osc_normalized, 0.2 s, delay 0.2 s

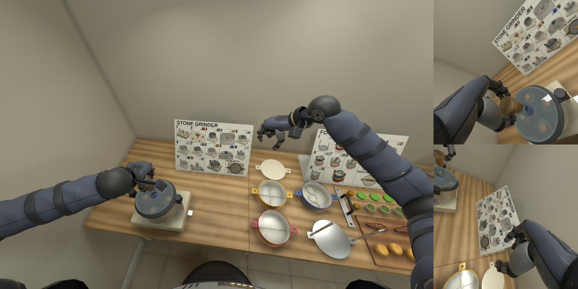R 534 -190 376, 0 0 -100, 69 72 0, 27, tips 14 18 124, 15 75 126, 6 44 74, -10 40 66, -22 40 60. L 419 259 284, 0 17 -98, -100 2 0, 35, tips 15 -20 124, 24 -71 125, 6 -71 126, -10 -43 56, -22 -42 51. Base. Head 0 49. Camera 128 0 827, 66 0 -75, 0 -100 0

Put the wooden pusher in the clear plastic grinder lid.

[0.000, 0.000, 0.000, 0.000, 0.000, 0.000, 0.44, 0.000, 0.000, 0.000, 0.000, 0.000, 0.000, 0.000, 0.000, 0.000, 0.000, 0.000, 0.000, 0.000, 0.000, 0.000, 0.000, 0.003, -0.025, 0.000, 0.000, 0.000, 0.57, 0.000, 0.000, 0.000, 0.000, 0.000, 0.000, 0.000, 0.000, 0.000, 0.000, 0.000, 0.000, 0.000, 0.000, 0.000, 0.000, 0.000, 0.000, 0.000, 0.000]
